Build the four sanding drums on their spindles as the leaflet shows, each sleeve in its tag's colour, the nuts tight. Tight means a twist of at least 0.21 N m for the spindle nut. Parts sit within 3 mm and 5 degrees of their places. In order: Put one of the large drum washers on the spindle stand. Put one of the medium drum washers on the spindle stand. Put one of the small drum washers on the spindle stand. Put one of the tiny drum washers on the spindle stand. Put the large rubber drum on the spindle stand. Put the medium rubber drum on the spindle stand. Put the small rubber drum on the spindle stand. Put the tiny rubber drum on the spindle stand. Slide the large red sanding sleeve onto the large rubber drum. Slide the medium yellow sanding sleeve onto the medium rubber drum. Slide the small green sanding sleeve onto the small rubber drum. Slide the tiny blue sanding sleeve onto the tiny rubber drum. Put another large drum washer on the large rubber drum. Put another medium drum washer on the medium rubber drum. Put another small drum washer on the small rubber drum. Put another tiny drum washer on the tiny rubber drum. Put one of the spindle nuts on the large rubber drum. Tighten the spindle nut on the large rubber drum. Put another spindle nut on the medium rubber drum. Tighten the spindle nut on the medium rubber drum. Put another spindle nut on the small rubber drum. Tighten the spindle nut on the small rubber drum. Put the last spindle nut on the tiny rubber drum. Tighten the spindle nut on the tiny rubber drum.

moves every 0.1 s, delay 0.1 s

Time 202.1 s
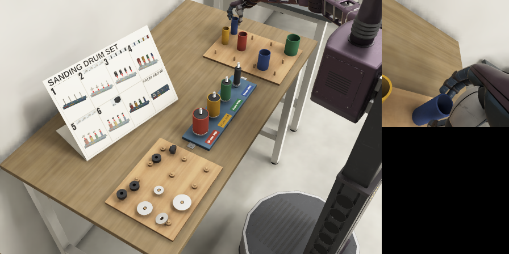C548 R548764642500600500444500583040t512513604i520566605m505566605r492534556l482533550e616705586

Ri500496500
Rt500504500i500497500m500495500
hold
Rt500504500m500496500
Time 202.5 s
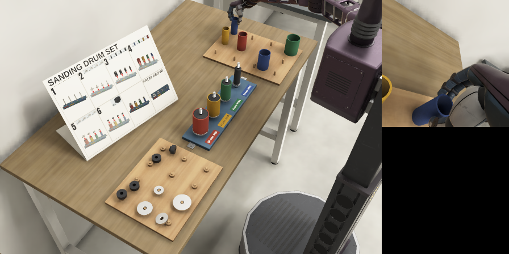C548 R548764642500600500444500583029t513518604i520558605m505561605r492534556l482533550e616705586

Ri499499500m500499500l500500499
Rt501511498i499495499m500497499r500500498l500500498
Rt502517495i499492498m500493497l501500498
Rt502518495i499491498m500492497r500500497l501500498
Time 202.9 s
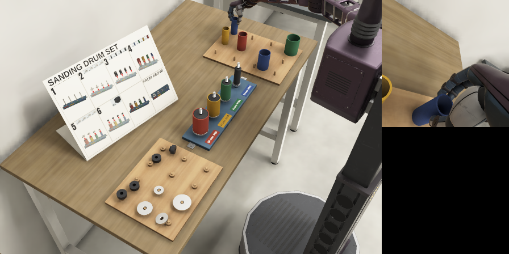C548 R548764642500600500444500583025t513520605i520558605m505558605r492534555l482533550e616705586

R500495499t502519495i499488497m500490497l501501498
R500488498t501517495r500500498
R500476498r500500498l500500498e504485504
R500462499i498490497m500492497r500500498l500500498
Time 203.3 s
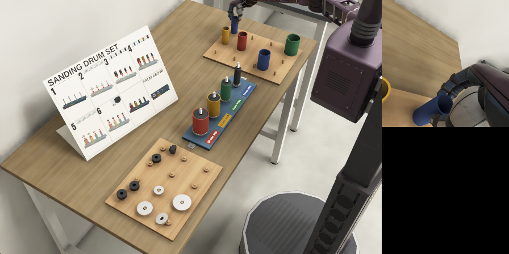C548 R548762642500600500444500583022t513521604i521556605m505556605r492534552l483533547e617705586

R500450498t502515496i498492498m500493498r500500498
R500445497t502513497i498493498m500494498r500500498l500500498
R500446490t502511497i499494498m500495498r500500498
R499450479500499500500t502510498r500501498l500501498
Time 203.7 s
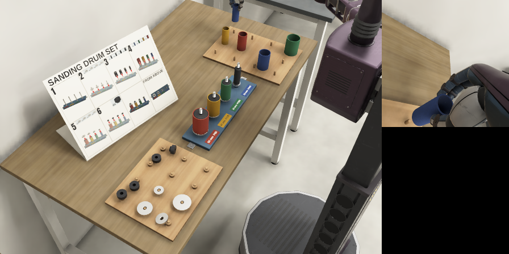C548 R548745641500600500444500583023t512521604i520556605m506557605r492534550l482533545e620696588

R499461466500497499500t501509498i499494499m499496499
R498476453500494499500t501512497m499495498e518487502
R498488446500493500500t501515496i499492498m500494498r500501499l500501499e518490502
R498496443499493500500t501514497m500494498e513496502
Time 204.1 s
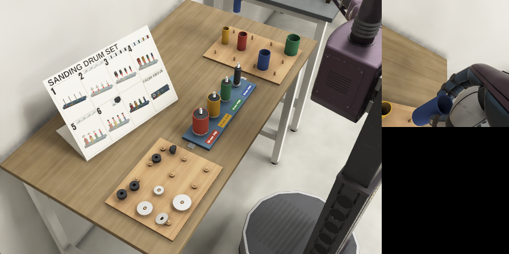C548 R547729629500600501441499581024t513521604i520557606m505557605r492535548l482534543e626688589

R498500442499493500500t501513497i499492498e508501501
R497500442499493500500t501512497i499493498m500495498r499501499e504493500
R497501442499493499500i499494498e500484499
R497499441499493499500t502511498m500496499e496477498
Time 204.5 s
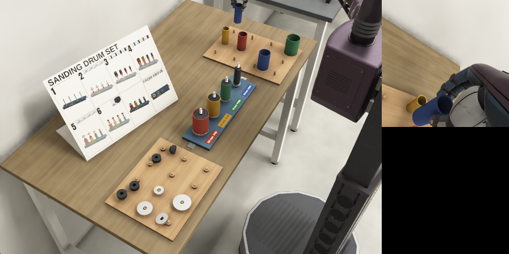C548 R546728607500600501434499575023t512521604i520556605m505556605r492536547l482535543e630686590

R498500442499494500500e492478497
R498501441499494500500t502513497m500495499e489476496
R498501441500493499500i499493498m500494498e482472493
R497500441500493499500e478470491
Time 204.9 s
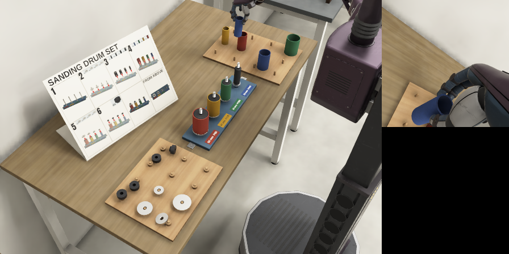C548 R545728584500600500427499569023t513521605i521556605m505557605r491536547l482535542e627677589

R497500443499493500500t501512497m500495498e475471488
R498502446499493500500t501511497i498494499e474477487
R499505454499494499500e476487490
R499509467e479495492
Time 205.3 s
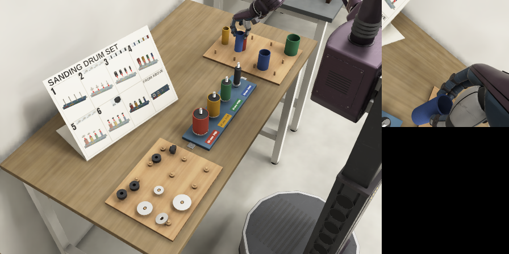C548 R544728562500600500421499561023t513520605i521556605m505556605r491536547l482535542e617666584

R499509481t502512497i499493498e486498495
Rt502514497m500494498e494498497
Rt502515496i499492498
Rt501516496
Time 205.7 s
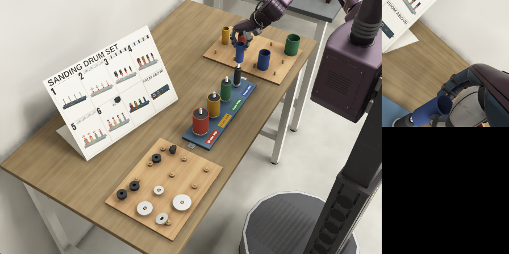C548 R544731553501600500419500559023t513520604i520556605m505556605r491536547l482535542e611664582

Rt501515496
hold
Rt501514497
R500500498t501513497
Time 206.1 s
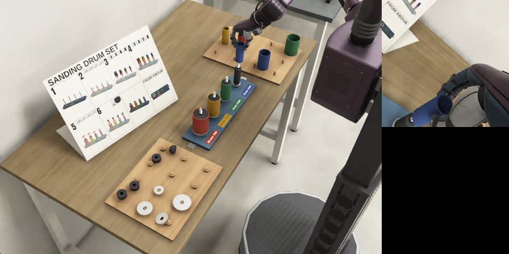C548 R544731553501600500419501559023t513521604i520556605m506556605r491536547l482535542e611664582

R500501498i499493498m499495498
Rt501512497
Rt501511497i499494498
Rm500496499
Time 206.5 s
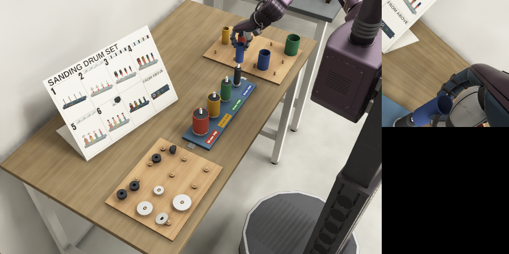C548 R544732553501600500419501559023t513521604i520556605m505556605r491536547l482535542e611665582

hold
R500501499501500501500t502517496i499491498m500493498
R499509499t502519495i499490498m500492497
R500518498502500502500t502520494i499489497m500491496
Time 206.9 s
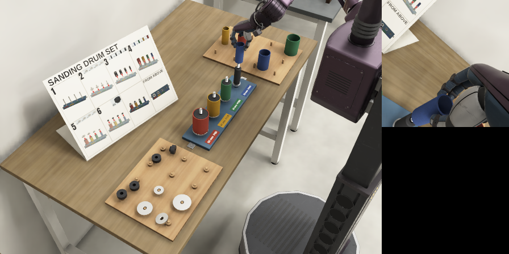C548 R544732553500600500419500559023t513521604i520557605m505556605r491536547l482535542e611665582

R500520498t502518495m500492497
R500516498t501514496i499492498m500494498
R500512499t501512497i499493498
R500508499t501510498i499494499m500496499
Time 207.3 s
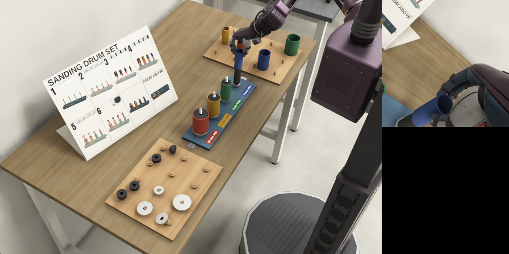C548 R544739553499600502419498559022t513521604i521556605m505556605r491536547l482535542e608670583

R500507499t501509498
R500506499t501509498i499495499
Rt501508499m500497499r500500501l500500501
Rt501506499i499496499m500498499
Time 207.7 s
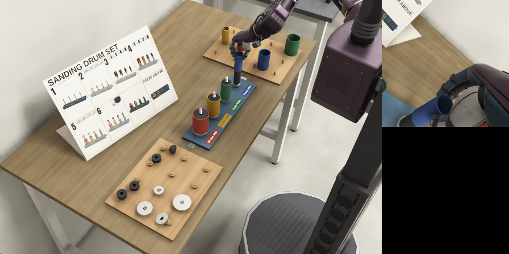C548 R544742553498600502419498559024t512520604i521556606m505556605r491536547l482535542e608672583

Rt501505499r500499502l501499502
Rt501505499i499497499m500499500r500499502l501499502
Rr500499503l501499502
R499505498t501509498i499496499m500497499r500500501
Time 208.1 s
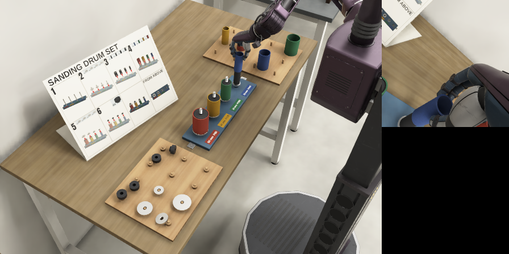C548 R544742553498600502419498559025t513520605i520557606m505557605r491535549l482534545e608673583

R500514498t501511497i499494498m500495498e495507499
R500523499t501512497i499493498r500501498l500501499e494513500
R500529499t501515497i499492498m500494498l500500498e492519500
R500529499t502518495i499490497m500492497r500501498l500500498
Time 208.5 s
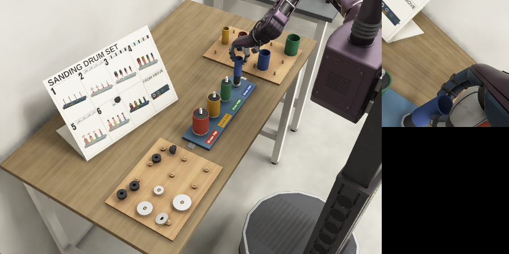C548 R544749553499600502419498559023t513521604i520556605m505556605r491536549l482534545e606675583

R500524499t502519494i499489497m500491497r500500498l500500499
R500517498t502517495i498490497m500492497l500501499
R500511498t502515496i498491498m500493498r500500499
R500508499t501509498i499494499m500496499
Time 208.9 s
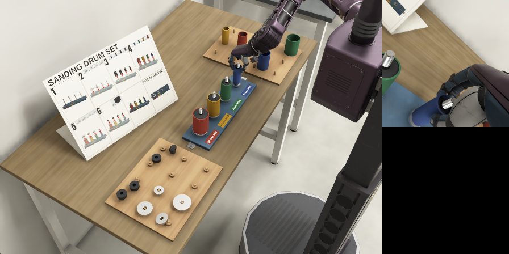C548 R544758553499600502419498559022t512521604i520556605m505556605r491536547l482535543e604683583

hold
Rt501506499i499496499m500498499
Rr500500501l500500501
Ri499495499m500497499l501499501
Rt501506499i499496499m500497499
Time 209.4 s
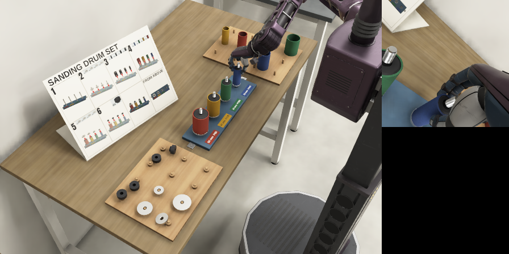C548 R544759553498600502419498559024t512520605i520557606m505557605r492536548l482535543e604684583

Rt500502500i500499500m500499500l500500499
Rt500499500i500501500m500501500r500500499
Rt500497500i500503500m500503500
Rt500495500i500505500m500505500
Rt500493500i500509500m500508500r500499503l500500501
Rt500496500i500506500m500506500l501499504
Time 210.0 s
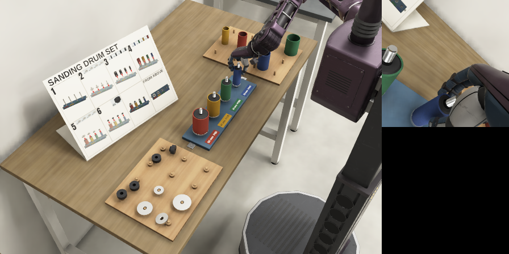C548 R544759553498600502419498559032t512516605i520561606m505561605r492536547l481535542e604684583

hold
Rr500498503l501499505
Rr500498503l500500503
R500497498r500498503
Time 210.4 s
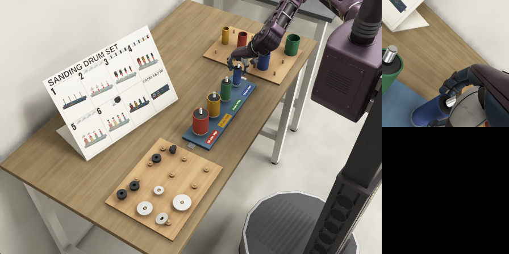C548 R544759553498600502419498559040t512513605i520566606m505566605r492534552l482534547e604684583

R500486498r500500502l500500501
R500473499e504479499
R500460499r500501501e508469499
R500453499l500500501e511466498
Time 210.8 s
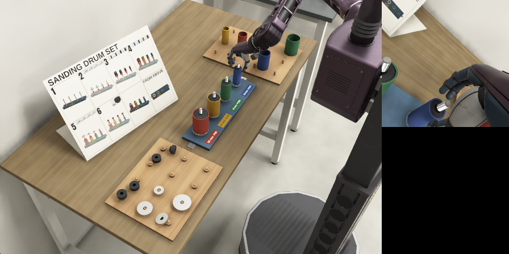C548 R544752553498600502419498559040t512513605i520566606m505566605r492533554l482534549e604680583

R500458498r500500501e511471498
R500470498r500500501e508479498
R500484499l500499500
R499494499
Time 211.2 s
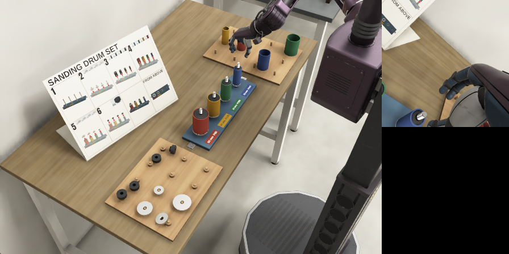C548 R544737553498600502419497559040t512513605i520566606m505566605r492533555l482534550e608669582

Rl501499500
hold
hold
B500503500
B498510500
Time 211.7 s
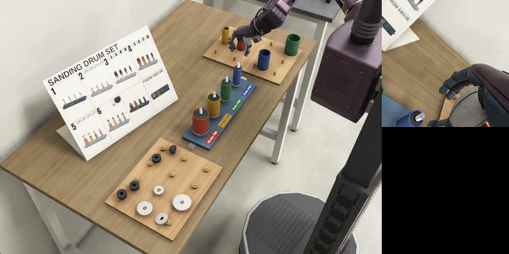C548 R544737553498600502419498559040t512513605i520566606m505566605r492533555l482533550e609668582

B496522500
B494533500
B493545500
B491553501
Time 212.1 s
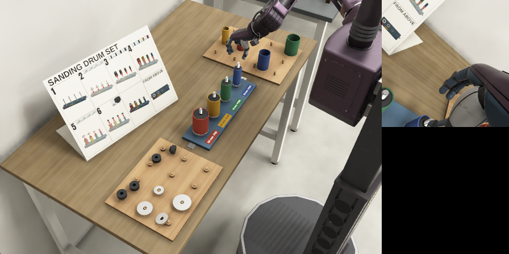C548 R540737547498600501419498559040t512513605i520566606m505566605r492533555l482533550e604668575

B490561501
B489565500
B489569500
B488569500
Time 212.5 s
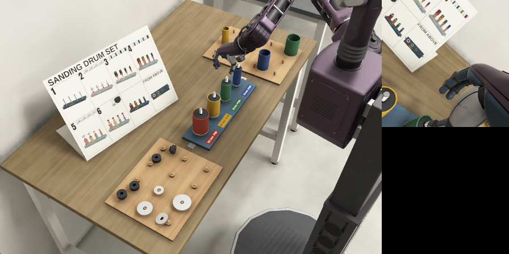C548 R527737525498600502419498559040t512513605i520566606m505566605r492533555l482533550e591668555

B488568501
B489565501
B490559501
B492552500
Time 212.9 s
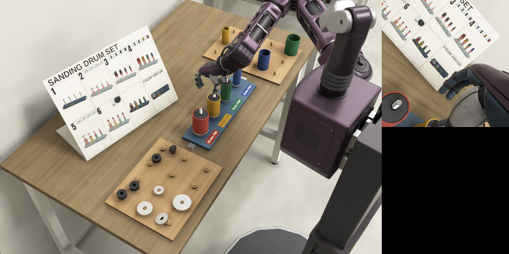C548 R512737501498600502419498559040t512513605i520566606m505566605r492533555l482533550e577668531

B493543500
B495532500
B496520500
hold
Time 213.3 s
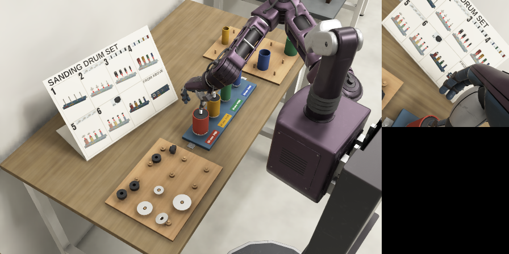C548 R501737485499600502419498559040t512513605i520566606m505566605r492533555l482533550e567668515

hold
hold
hold
hold
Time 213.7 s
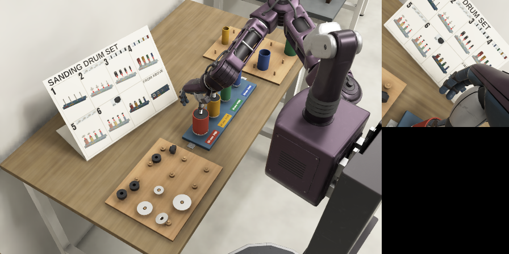C548 R501737484498600502419498559040t512513605i520566606m505566605r492533555l482533550e566668513

hold
Ri499501500m500499500
Rt500495501i498507501m500492497
Rt500486501i496515501m499476482
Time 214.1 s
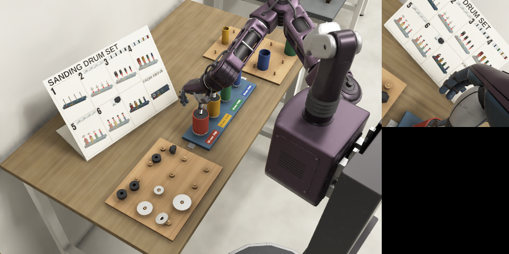C548 R501737484498600502419498559040t512513605i520566606m505565605r492533555l482533550e566668513

Rt500480499i495520498m500475469
Rt501482498i495516497m501481464
Rm501494478
Rm500497490
